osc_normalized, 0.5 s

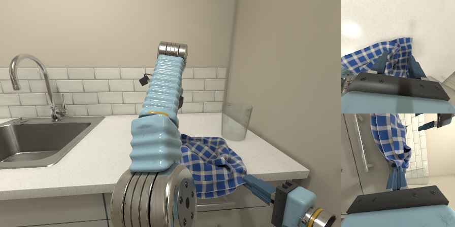R 221 398 912, -37 93 -7, -2 7 100, 3. L 8 584 1026, -6 39 -92, 65 71 26, 56. Camera -20 95 1203, 9 95 -29, 100 -9 0

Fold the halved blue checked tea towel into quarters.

[0.000, 0.000, 0.000, 0.000, 0.000, 0.000, 1.00, -0.092, -0.161, 0.001, 0.247, -0.051, 0.170, -0.19]
